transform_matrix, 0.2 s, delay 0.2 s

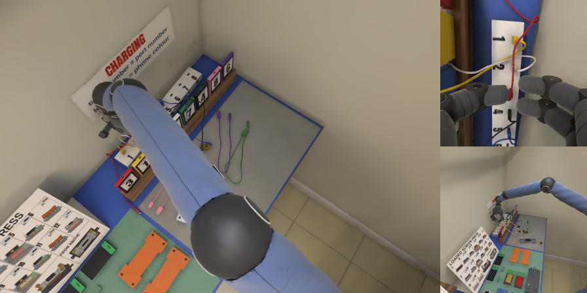R 655 -1066 969, 9 -10 -99, 71 -69 13, 9, tips 0 -17 159, 15 15 160, -15 15 160. Base. Camera 427 -610 1880, -8 -35 -94, -98 19 1
matrix: 0.696 0.712 0.087 0.655 0.717 -0.689 -0.103 -1.066 -0.013 0.134 -0.991 0.969; gripper: 0.009; thumb: 0.000 -0.017 0.159; index: 0.015 0.015 0.160; middle: -0.015 0.015 0.160
base: 0.000 0.000 0.000

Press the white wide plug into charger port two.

matrix: 0.700 0.707 0.097 0.656 0.714 -0.693 -0.102 -1.066 -0.005 0.141 -0.990 0.935
